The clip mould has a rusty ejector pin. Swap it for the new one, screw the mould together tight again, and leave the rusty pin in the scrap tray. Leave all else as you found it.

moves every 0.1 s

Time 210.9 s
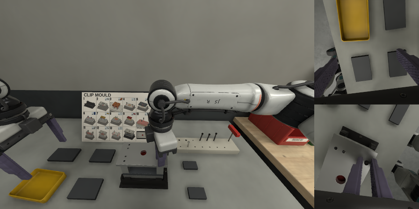C531 R509596307499600501526501404017e583530299 L405592309501600500503500600128e371529243

R500501500500552500500
R500501500500552500500e501491498
R500500500500553500500
R500500500500553500500
R500500500500552501500
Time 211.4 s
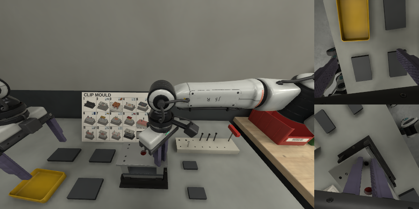C531 R508596307500600501432501426017e583526299 L405592309501600500503500600128e371529243

R500500500500552500500
R501500500500552500500
R500500500500552500500
R500500500500553500500
R500500500500553500500e498488497
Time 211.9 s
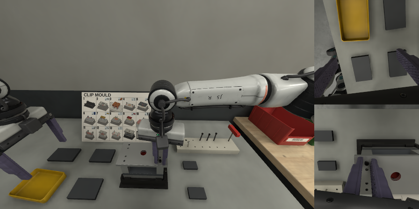C531 R508596308501600501402500517017e583522298 L405592309501600500503500600128e371529243

R500500500500552500500
R499499500500552500500
R500500500500552500500
R500500500500549500500
R500500499500530500500
